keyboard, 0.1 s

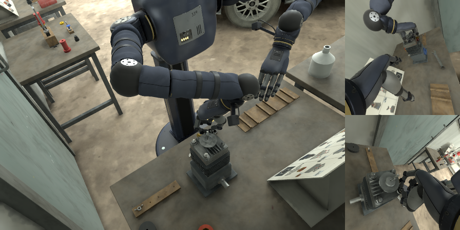R 15 688 532, 0 100 0, -96 0 28, 0, tips 10 36 106, 26 56 109, 7 45 70, -10 41 62, -22 41 56. L 215 646 667, -14 98 -13, 50 18 85, 96, tips 15 14 122, 21 -109 123, 4 -109 124, -13 -109 121, -28 -107 100. Base. Camera 894, -12 74 66, 99 16 0

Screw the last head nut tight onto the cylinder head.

R> thumb 2 0 -1
